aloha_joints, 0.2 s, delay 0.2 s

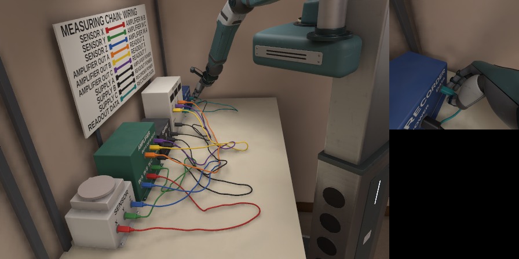R joints 10 91 57 -12 52, 765 -86 48, 36 42 -83, 65 -75 -10, 15, tips 8 30 123, 24 58 125, 6 63 125. Torso joints 848. Base. Camera -384 785 567, 72 -53 -44, -63 -77 -9
[0.171, 1.592, 1.002, -0.213, 0.915, 0.16, 0.008, 0.030, 0.123, 0.024, 0.058, 0.125, 0.006, 0.063, 0.125, 0.848, 0.000, 0.000, 0.000]

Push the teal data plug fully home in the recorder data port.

[0.173, 1.589, 1.012, -0.216, 0.911, 0.24, 0.013, 0.027, 0.124, 0.024, 0.066, 0.126, 0.006, 0.066, 0.125, 0.848, 0.000, 0.000, 0.000]
